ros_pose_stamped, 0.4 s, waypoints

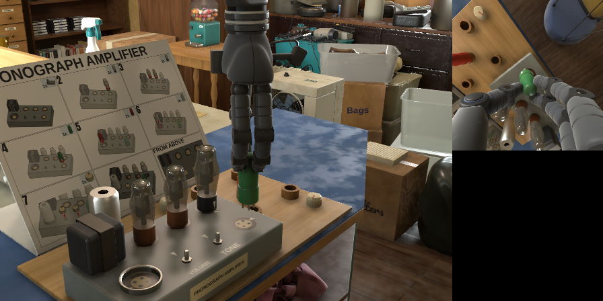R 647 -53 166, -4 4 -100, -70 72 6, 11, tips 0 -18 176, 15 18 178, -15 13 177. Camera 244 540 458, 55 -75 -37, -80 -60 0
pose: {position: {x: 0.6475, y: -0.0534, z: 0.1661}, orientation: {x: 0.376, y: -0.926, z: -0.025, w: 0.012}}
gripper: {position: 0.0109}
thumb: {thumb_x: 0.0000, thumb_y: -0.0176, thumb_z: 0.1755}
index: {index_x: 0.0152, index_y: 0.0185, index_z: 0.1781}
middle: {middle_x: -0.0152, middle_y: 0.0132, middle_z: 0.1772}

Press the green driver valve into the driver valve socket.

pose: {position: {x: 0.6458, y: -0.0457, z: 0.1568}, orientation: {x: 0.377, y: -0.926, z: -0.028, w: 0.011}}
gripper: {position: 0.0000}
thumb: {thumb_x: 0.0000, thumb_y: 0.0091, thumb_z: 0.1618}
index: {index_x: 0.0152, index_y: -0.0065, index_z: 0.1671}
middle: {middle_x: -0.0152, middle_y: -0.0067, middle_z: 0.1682}
